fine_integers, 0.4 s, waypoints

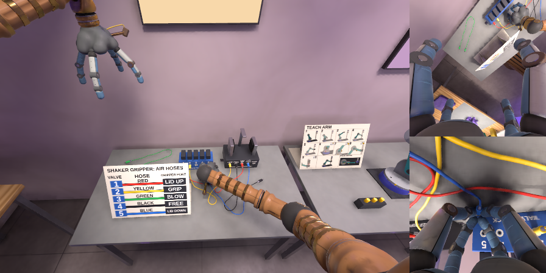R 754 -56 22, 56 -13 -82, 72 56 41, 9, tips 0 -16 176, 18 4 177, 0 12 174, -12 0 175. L 764 336 658, 0 0 -100, 0 -100 0, 195, tips 0 110 179, 110 0 179, 0 -110 179, -110 0 179. Base. Camera 120 -1 963, 72 -3 -70, -4 -100 0
75446,-5624,2192,12305,22266,2226,863,0,-1622,17631,1776,438,17740,35,1201,17446,-1194,-49,17457,76447,33644,65759,31414,7,-32,19540,0,10977,17882,10985,0,17878,0,-10984,17878,-10984,-1,17878,0,0,0

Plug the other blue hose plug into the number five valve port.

75350,-5616,2404,12308,22264,2229,966,0,-1708,17637,1408,-40,17595,3,1432,17578,-1426,-40,17590,76485,33633,65728,31423,7,-19,19540,0,10978,17881,10985,0,17878,0,-10986,17877,-10985,-1,17878,-3,0,-3
